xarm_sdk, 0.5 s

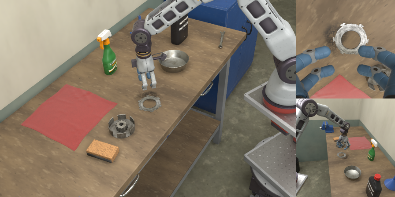R 727 -350 1003, 0 0 -100, 33 94 0, 43, tips 18 -31 132, 18 28 131, -18 28 131, -18 -28 131. Base. Camera 1274 622 1930, -36 -65 -67, -84 54 -7
arm.set_servo_cartesian([726.8, -349.9, 1002.8, 179.9, -0.3, 160.8])
arm.set_gripper_position(290)
arm.move_thumb(18.4, -31.1, 131.9)
arm.move_index(18.4, 27.8, 131.0)
arm.move_middle(-18.4, 27.8, 131.0)
arm.move_ring(-18.4, -27.8, 131.0)
base.move(0.0, 0.0, 0.0)

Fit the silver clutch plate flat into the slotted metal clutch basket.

arm.set_servo_cartesian([729.2, -354.1, 950.9, 180.3, -0.1, 156.0])
arm.set_gripper_position(262)
arm.move_thumb(18.4, -28.4, 130.4)
arm.move_index(18.4, 26.2, 130.6)
arm.move_middle(-18.4, 26.2, 130.6)
arm.move_ring(-18.4, -26.2, 130.6)
base.move(-0.1, -0.1, 0.0)
